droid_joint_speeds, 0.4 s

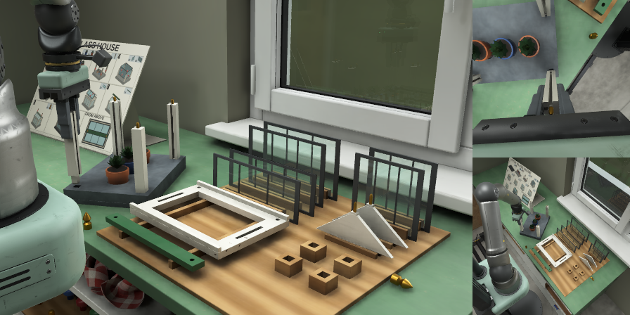R joints -63 36 -16 112 16 35 93, 344 368 927, 0 -1 -100, -83 -56 0, 19. Torso joints 588. Camera -117 -582 1209, 66 68 -32, 72 -69 0

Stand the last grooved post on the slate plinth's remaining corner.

[0.02, 0.05, 0.02, 0.01, 0.02, -0.06, -0.02, 1.00, 0.000]
